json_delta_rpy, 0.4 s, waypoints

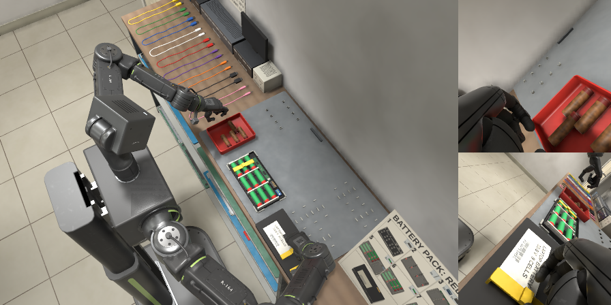R 406 -299 47, 0 4 -100, -1 100 4, 15, tips 14 20 90, 14 59 91, 5 36 63, -8 34 55, -18 33 50. L 430 271 102, 10 -1 -99, -99 10 -10, 13, tips 14 -21 90, 14 -57 92, 5 -36 62, -9 -34 55, -18 -32 50. Base. Camera 103 -617 1370, 19 49 -85, 88 -47 -7

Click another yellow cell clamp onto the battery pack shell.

{"right": {"position": {"x": 0.5, "y": 0.5, "z": -11.8}, "rotation": {"roll": -0.1, "pitch": -0.1, "yaw": 0.0}, "thumb": {"thumb_x": 0.0, "thumb_y": -0.2, "thumb_z": 0.0}, "index": {"index_x": 0.0, "index_y": 0.1, "index_z": 0.0}, "middle": {"middle_x": 0.0, "middle_y": 0.0, "middle_z": 0.1}, "ring": {"ring_x": 0.0, "ring_y": 0.0, "ring_z": 0.1}, "little": {"little_x": 0.3, "little_y": 0.0, "little_z": -0.3}}, "left": {"position": {"x": -0.1, "y": 0.3, "z": -0.4}, "rotation": {"roll": 0.1, "pitch": 0.2, "yaw": 0.1}, "grip": 0.15, "thumb": {"thumb_x": 0.5, "thumb_y": -1.2, "thumb_z": 0.0}, "index": {"index_x": -0.5, "index_y": 1.2, "index_z": -0.1}, "middle": {"middle_x": 0.0, "middle_y": 0.0, "middle_z": -0.3}, "little": {"little_x": 0.2, "little_y": 0.0, "little_z": 0.1}}, "base": {"forward": 0.2, "left": 0.4, "turn_left": 0.0}}
